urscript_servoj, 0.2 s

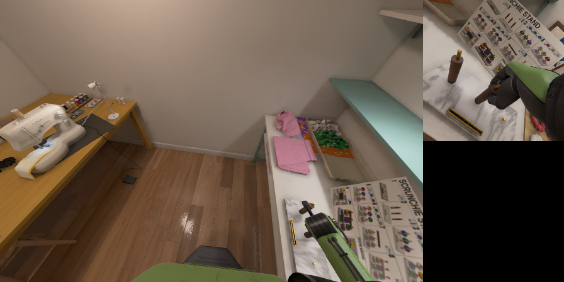R joints -25 39 112 -91 104, 275 -437 866, 0 1 -100, 4 -100 -1, 10, tips 14 33 123, 24 63 125, 6 53 122, -10 43 56. Torso joints 831. Base. Head 5 48. Camera 124 8 1585, 67 6 -74, 9 -100 0
servoj([-0.4390, 0.6875, 1.9497, -1.5828, 1.8118])
rq_move(227)
set_thumb([0.014, 0.033, 0.123])
set_index([0.024, 0.063, 0.125])
set_middle([0.006, 0.053, 0.122])
set_ring([-0.010, 0.043, 0.056])
set_torso([0.831])
set_base([0.000, 0.000, 0.0000])
set_head([0.0860, 0.8373])

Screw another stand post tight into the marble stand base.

servoj([-0.4203, 0.6821, 1.9363, -1.5754, 1.8028])
rq_move(223)
set_thumb([0.014, 0.031, 0.123])
set_index([0.023, 0.064, 0.125])
set_middle([0.006, 0.056, 0.122])
set_ring([-0.010, 0.042, 0.056])
set_base([0.000, 0.000, 0.0003])
set_head([0.0868, 0.8401])
